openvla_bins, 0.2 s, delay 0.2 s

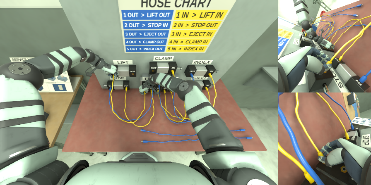R 47 2 838, 21 34 92, -97 20 15, 7, tips 13 29 104, 20 50 105, 4 49 105, -8 37 47. L -172 -106 680, 2 40 92, -100 -8 5, 6, tips 14 -27 104, 21 -46 106, 2 -45 104, -8 -36 47. Base. Head 0 54. Camera 1547, 0 -58 -81

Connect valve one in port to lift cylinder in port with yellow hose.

128 126 129 133 128 127 0 128 128 128 128 128 128 128 128 128 128 128 128 127 126 129 133 128 128 0 128 128 128 128 128 128 128 128 128 128 128 128 128 128 128 128 128
